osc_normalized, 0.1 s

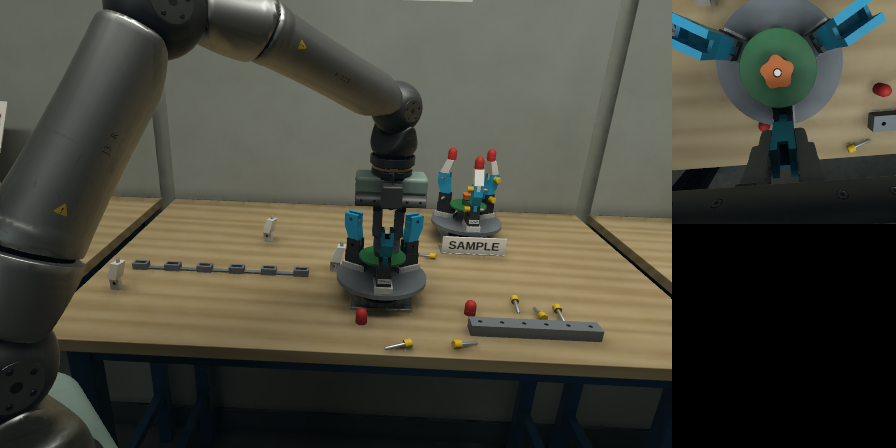R 591 -1 133, 0 0 -100, 71 -70 0, 20. Base. Camera 19 -498 465, 63 68 -37, 74 -67 3

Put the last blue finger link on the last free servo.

[0.001, 0.001, -0.014, 0.000, 0.000, 0.000, 1.00, 0.000, 0.000, 0.000]
